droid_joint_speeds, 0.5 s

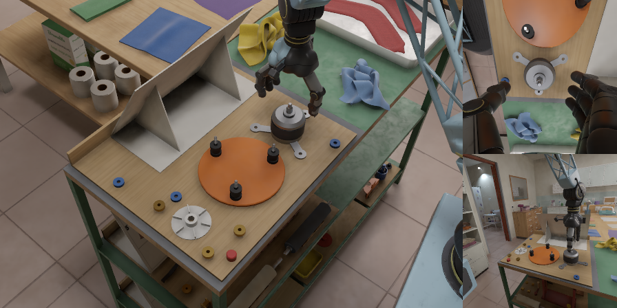R joints 23 39 -13 107 14 36 -36, 591 -353 146, 0 0 -100, 99 -16 0, 115, tips 0 -71 176, 30 67 178, 0 67 178, -30 67 178. Torso joints 630. Camera 212 578 1102, 33 -55 -77, -86 -51 0

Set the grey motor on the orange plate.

[0.05, 0.11, 0.06, 0.01, 0.03, -0.14, -0.05, 0.24, 0.000, 0.000, 0.000, 0.000, 0.000, 0.000, 0.000, 0.000, 0.000, 0.000, 0.000, 0.000, 0.000]
